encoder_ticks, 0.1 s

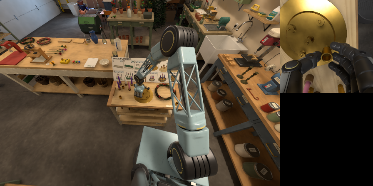R joints -21 50 18 108 -30 27 -115, 578 359 84, 0 1 -100, -100 9 0, 23, tips 0 -23 176, 30 18 177, 0 23 178, -30 17 177. Torso joints 705. Camera 10 220 965, 55 13 -83, 23 -97 0
1810,2618,2247,3271,1703,2352,738,23,0,-23,176,30,18,177,0,23,178,-30,17,177,705

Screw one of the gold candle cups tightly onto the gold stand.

1758,2607,2180,3275,1813,2331,972,8,0,-17,174,30,18,177,0,18,177,-30,18,177,705
